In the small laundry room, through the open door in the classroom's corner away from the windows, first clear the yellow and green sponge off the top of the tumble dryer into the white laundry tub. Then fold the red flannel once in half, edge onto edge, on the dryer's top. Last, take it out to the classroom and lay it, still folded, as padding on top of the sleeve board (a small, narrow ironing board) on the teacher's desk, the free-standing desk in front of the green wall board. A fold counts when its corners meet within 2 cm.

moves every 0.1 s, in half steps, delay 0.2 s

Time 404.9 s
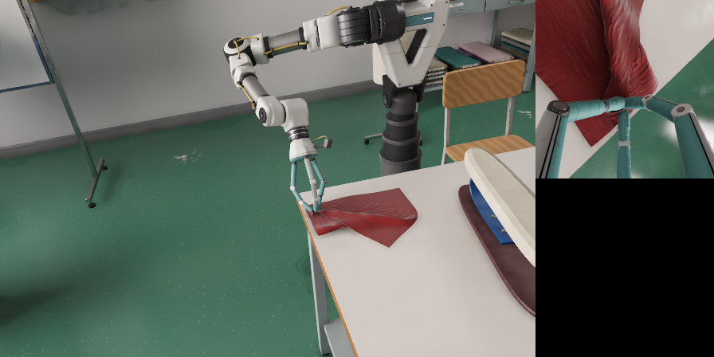C532 R510688503512577437422468446000t500495699i502502700m490505699e463606626

Rt500513494i480488489m519490492
Rt500498498i498498495m505499497
Rt500480500i518510499m489508500
Rt500475501i524514500m484511501
Rt500477501i523513501m483510501
Rt500489501i510506501m491505501
Rt500494501i502501500
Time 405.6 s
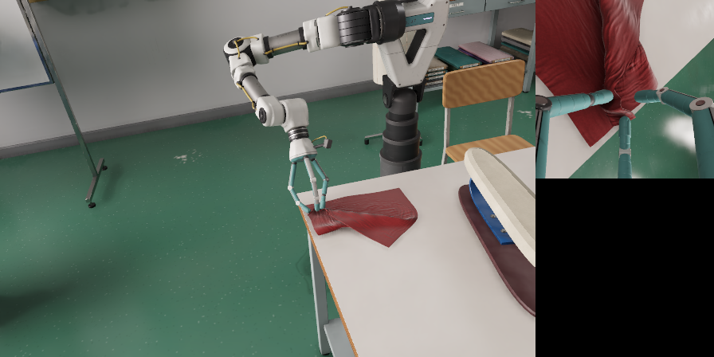C532 R510688503512577437422468446040t500473699i522513699m477513699e463606625

Rt500498501i498499500m501499500
Rt500504499i493496498m508496498
Rt500501500i500501500m501500500
Ri502501501
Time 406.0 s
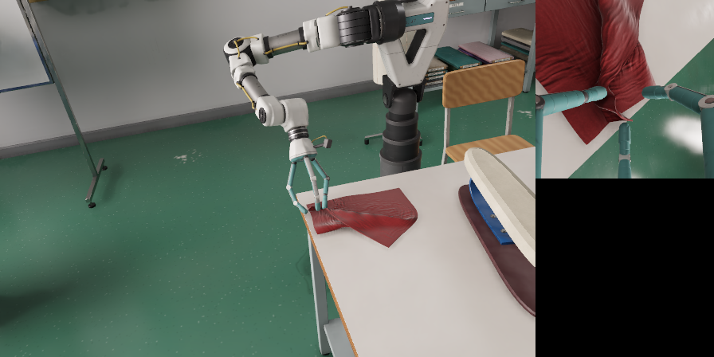C532 R510688503512577437422468446050t500468699i526515699m473516699e463606626

R502498500t500498501
Rt500498501
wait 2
R500486515t500493501i504503500m495502500
R499470527t500485500i509506500m491505500
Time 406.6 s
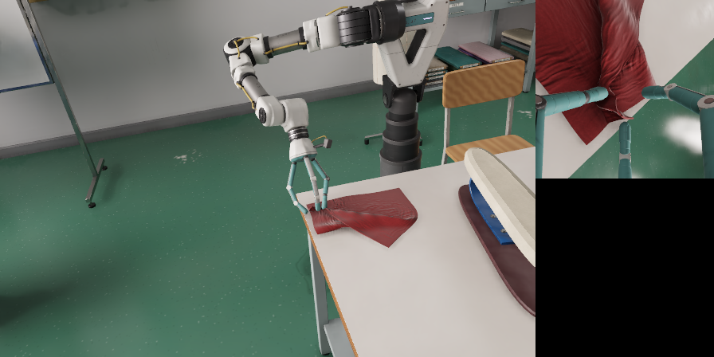C532 R510688503512577437422468446049t500469700i527515700m473516700e463606625

R502444532509506498500t500484500i509505500m491505500e506506534
R508424525517512498500m495503500e500498508
R518416502528520497500t500501500e493490453
R525422484533524494500t500504500
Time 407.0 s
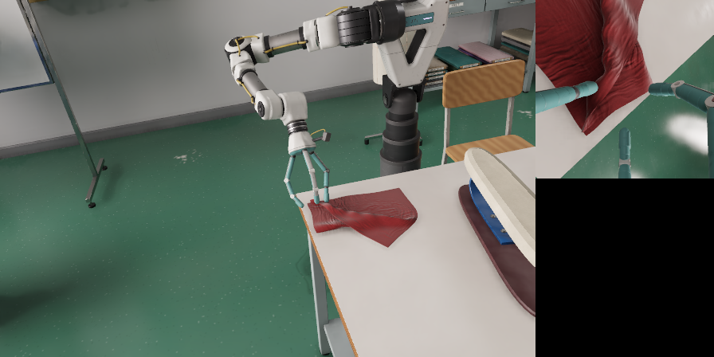C532 R510682507512578439421470446073t500453700i536521700m464521700e464606630

R531428469537526493500t500504500
R532436463537528493500
R538442454534528494500
R546446448534530496500
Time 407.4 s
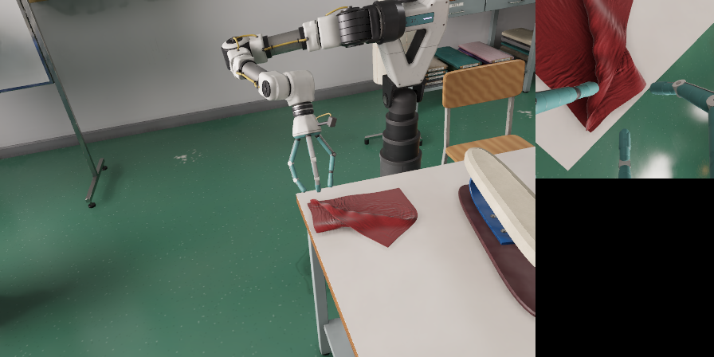C532 R513671505507588453413483453072t500457700i537521700m464521700e462603618

R557454438532532498500
R563460431530534497500
R569466424525536498500
R571468421525538498500
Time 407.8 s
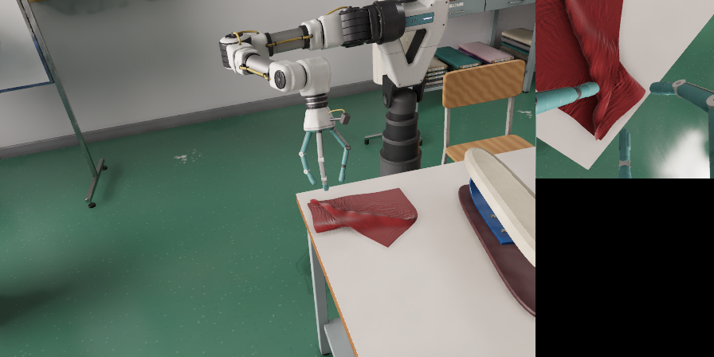C532 R520663497503596471406493467072t500457700i537521700m464521700e464594593

R574470420525538498500e576450362
R574472420523538498500e587454369
R570472425523536500500
R565474432521532499500
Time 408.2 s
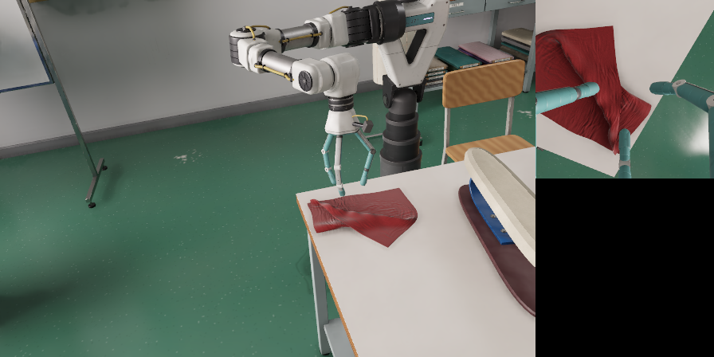C532 R532658484500599486401499488072t500457700i537521700m464521700e475584567

R551478445515526498500
R537484460511520499500
R522490479
hold
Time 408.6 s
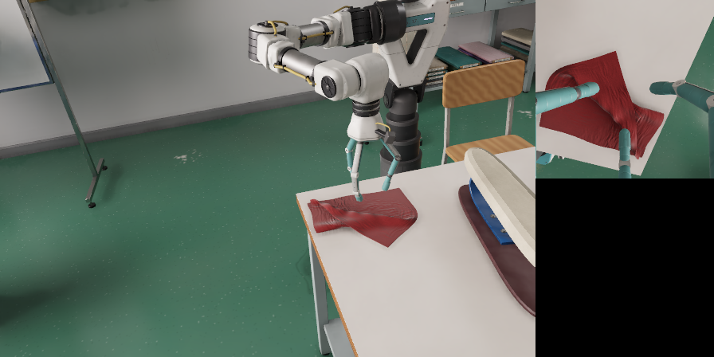C532 R542655473500600499400500507072t500457700i537521700m464521700e490578549

hold
hold
hold
R501512502500504500500t500505500i495497500m504498500
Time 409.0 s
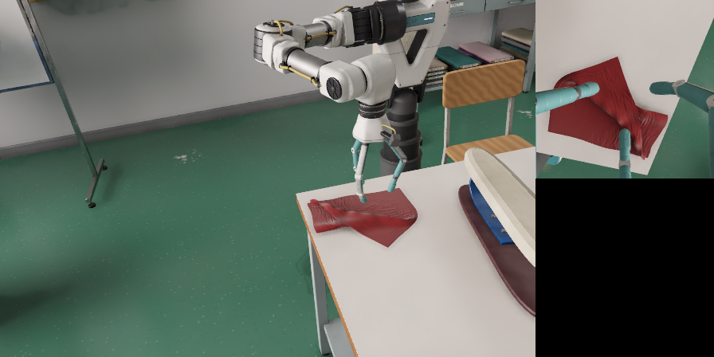C532 R544654471500600500401500510072t500457700i537521700m464521700e494578545

R502530500500510500500
R504558499500516500500t500505500i495497500m504497500
R507578498500522500500i497499499
R507590498500524500500t500508498i490495498m509495498
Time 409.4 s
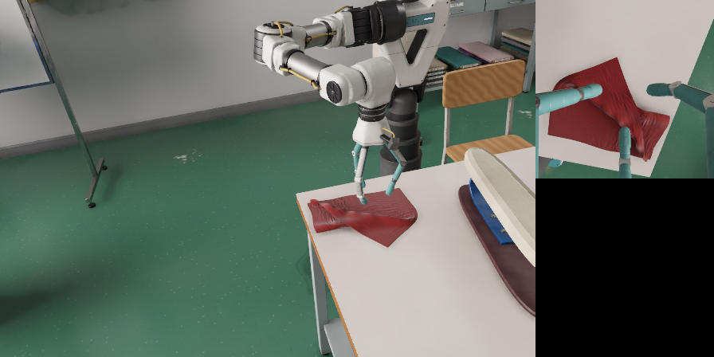C532 R544657471500600500401500513063t500462700i532518700m467519700e494579545

R507590498500524500500t500503499i497498499m503499499e509532488
R505574497498520500500i502501500m500501500
R504554499498516500500t500498501i504502501m497502501
R504530501498510500500
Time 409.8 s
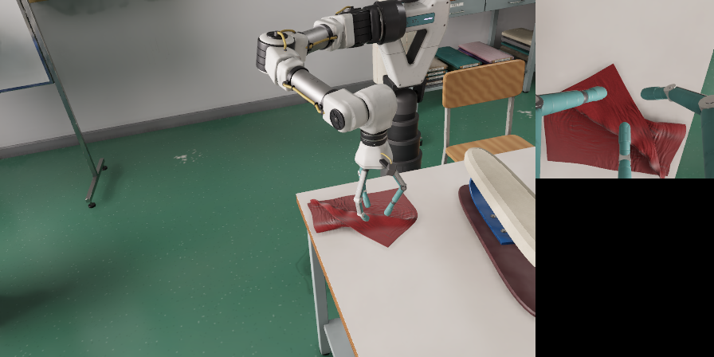C532 R545672470500600501404500527050t500467699i526515699m472516698e495584543

hold
hold
hold
hold
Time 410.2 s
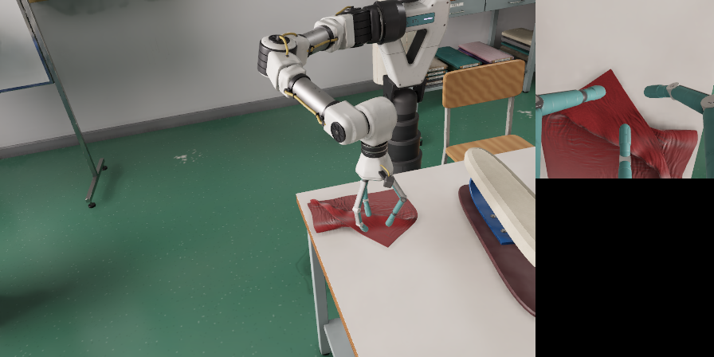C532 R545678469500600500405500532055t500466699i529517699m470517699e496586542

R501516502
R501532502
R501546502
R501544502
R501542502
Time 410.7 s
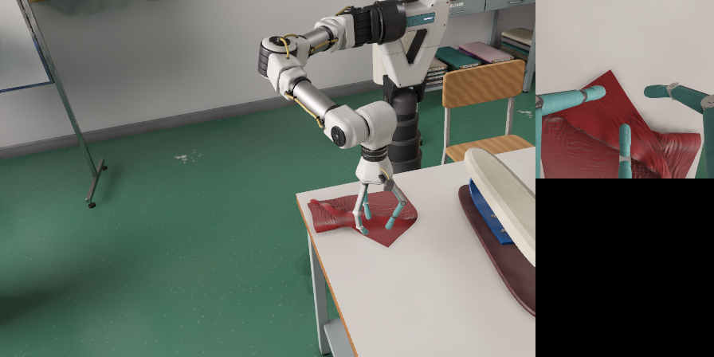C532 R545681470500600500405500532055t500466699i529517699m470517699e496587542

R501538502
R501536502
R501532502
R501520502
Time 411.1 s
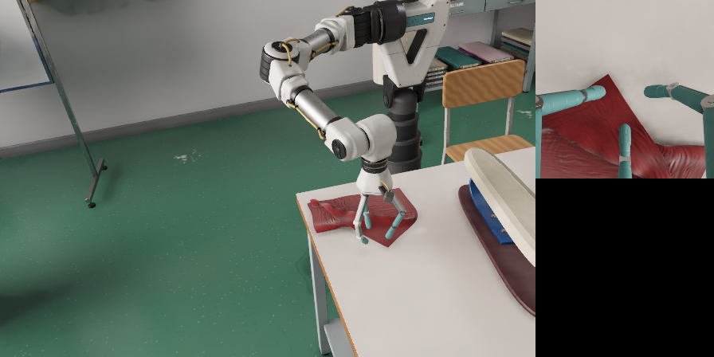C532 R545689469500600500405500532055t500466699i529517699m470517699e497591541

hold
hold
R500504506t500502500i498499500m501498500
R500504508t500505500i496498500m503497500
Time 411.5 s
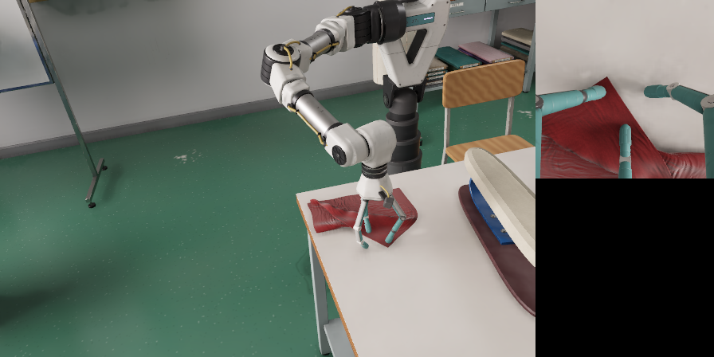C532 R545692469501600500405500532055t500466699i529517699m470518699e497592540

R499504510i496498500
R499504512t500505500i496498500m503497501
R499504512t500505500i496497500m503497501
R499504514i496497500m503497501
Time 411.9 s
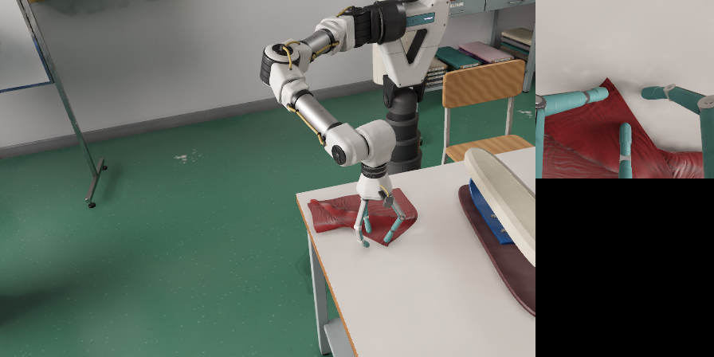C532 R545692470501600500405501532048t500470699i525515699m473517699e497593541

R500504515t500504500i496498500m503497500
R500504515t500504500i496498500m503497500
R501504513t500504500i496498500m502497501
R499504512t500504500i496498500m502497501
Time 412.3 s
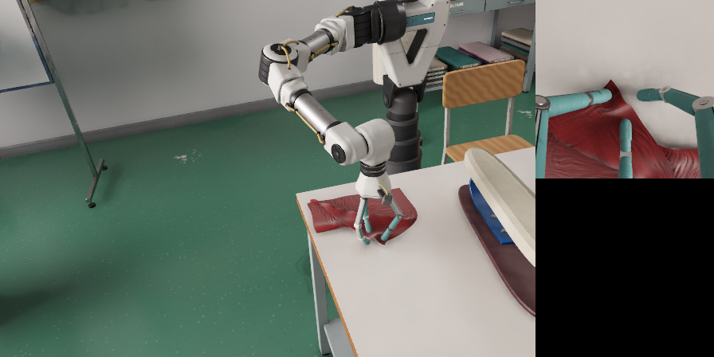C532 R545692472501600500405501532036t500475699i520512699m479514699e496592542

R499504514t500504500i496498500m502497501
R499504514t500504500i496498500m502497500
R500504515t500504500i496498500m502497501
R500504515t500504500i496498500m502497501
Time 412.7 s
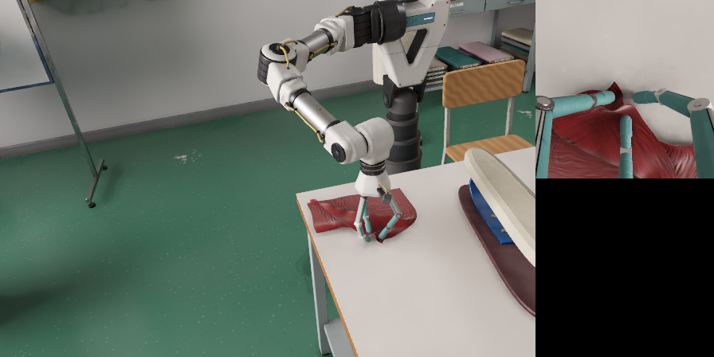C532 R545692473501600500405501532026t500480699i515509699m484511699e495592542

R499504514i496498500
R499504512t500503501i496497500m502497501
R499504510t500503501i496497500m501497501
Rt500504500i496497500m502497501
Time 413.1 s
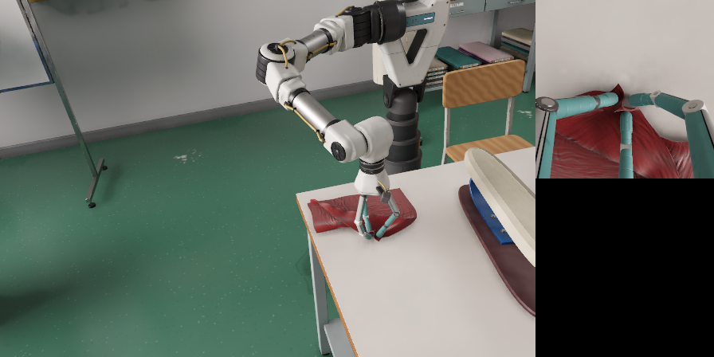C532 R545692475501600500405501532015t500484699i510506699m489509698e494592543

Rt500505500i496498500m502497501
Rt500505500i496498500m503496500
Rt500500499i495497500m503496500
Rt500500499i494497499m504496500
Ri493496499m500498500
